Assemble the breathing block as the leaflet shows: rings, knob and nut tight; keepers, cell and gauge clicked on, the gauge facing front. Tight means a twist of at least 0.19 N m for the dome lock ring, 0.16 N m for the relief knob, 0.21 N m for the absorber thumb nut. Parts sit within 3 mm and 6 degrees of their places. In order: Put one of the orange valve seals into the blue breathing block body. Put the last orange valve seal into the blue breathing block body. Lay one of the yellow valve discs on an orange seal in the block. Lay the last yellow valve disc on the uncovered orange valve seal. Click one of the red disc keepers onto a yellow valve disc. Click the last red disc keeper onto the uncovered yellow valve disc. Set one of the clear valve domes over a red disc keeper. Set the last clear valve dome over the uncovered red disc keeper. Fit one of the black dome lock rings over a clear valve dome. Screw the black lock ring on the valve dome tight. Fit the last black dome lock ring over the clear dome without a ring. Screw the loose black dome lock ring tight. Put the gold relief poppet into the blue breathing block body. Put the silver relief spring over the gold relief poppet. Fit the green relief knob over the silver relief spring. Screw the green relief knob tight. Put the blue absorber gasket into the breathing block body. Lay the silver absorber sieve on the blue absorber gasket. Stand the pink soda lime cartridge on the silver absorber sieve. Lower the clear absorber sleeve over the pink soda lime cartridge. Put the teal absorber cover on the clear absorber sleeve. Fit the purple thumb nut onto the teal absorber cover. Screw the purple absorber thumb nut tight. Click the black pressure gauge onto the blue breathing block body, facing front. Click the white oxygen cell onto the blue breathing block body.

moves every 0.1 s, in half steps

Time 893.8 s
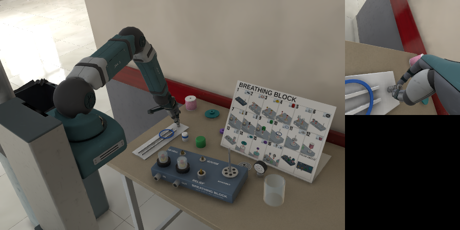C533 R482735604524597497511500599004t516532624i516558625m507544568e455605540

R500494498
R500492500m500501498
R500488500
R500484500
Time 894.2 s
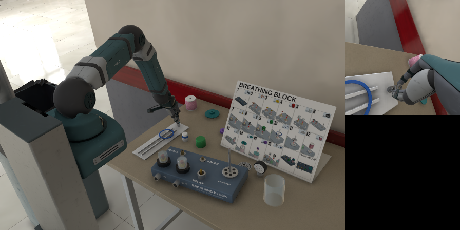C533 R482733604524597498511500599005t516531624i516558625m507545566e455603540

R500480500
R500476500
R500470500
R501466496
